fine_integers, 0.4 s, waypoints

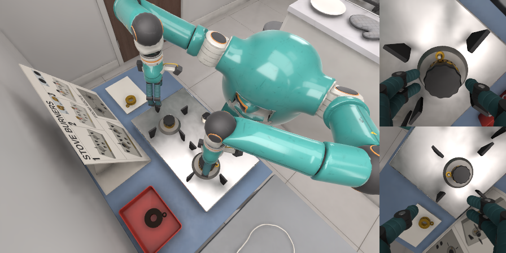R 365 -294 188, 0 0 -100, 88 47 0, 72, tips 0 -45 145, 12 43 146, -12 44 147. L 448 -36 101, 0 0 -100, 96 29 0, 67, tips 0 42 145, 12 -42 146, -12 -41 147. Base. Camera 674 5 721, -43 -23 -88, -54 84 4
36451,-29393,18789,-16103,-26934,-4,7158,0,-4517,14517,1152,4350,14628,-1152,4351,14681,44810,-3631,10063,-18698,-25230,-46,6664,0,4229,14529,1152,-4166,14649,-1151,-4124,14659,0,0,0

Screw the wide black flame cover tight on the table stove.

36441,-29387,18840,-16103,-26940,-15,7243,0,-4539,14516,1151,4381,14630,-1151,4381,14682,44797,-3607,10082,-10128,-29721,-61,6774,0,4312,14530,1152,-4242,14647,-1151,-4158,14661,-5,0,2
